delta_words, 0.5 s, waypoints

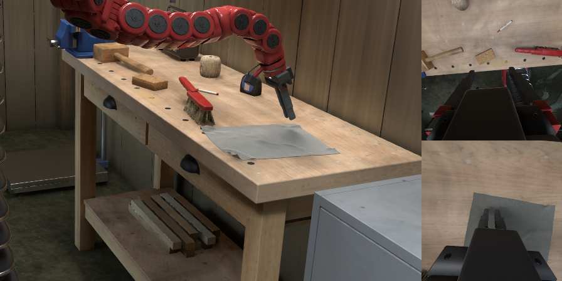R 255 544 1853, 39 91 15, 42 -2 -91, 13. L -120 293 2224, 0 100 0, 47 0 -88, 80. Camera 595, 2 32 95, 100 -7 0

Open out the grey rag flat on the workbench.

R left 108 up 3 near 177 tipnear 4 ccw 12 tipleft 10 L right 0 tipaway 0
